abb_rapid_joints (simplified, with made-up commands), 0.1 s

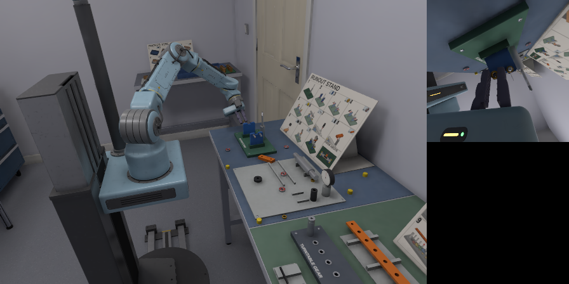R joints -69 64 -40 83 -27 75 120, 505 295 74, 17 -71 -69, 97 -1 25, 13. Torso joints 537. Base. Camera 165 -891 611, 13 88 -46, 98 -19 -8
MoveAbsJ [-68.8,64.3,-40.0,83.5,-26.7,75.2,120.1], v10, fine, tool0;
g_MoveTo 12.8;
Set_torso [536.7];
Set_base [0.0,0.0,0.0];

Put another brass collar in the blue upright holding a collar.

MoveAbsJ [-68.8,63.1,-40.0,85.0,-25.8,73.1,121.0], v60, fine, tool0;
g_MoveTo 5.8;
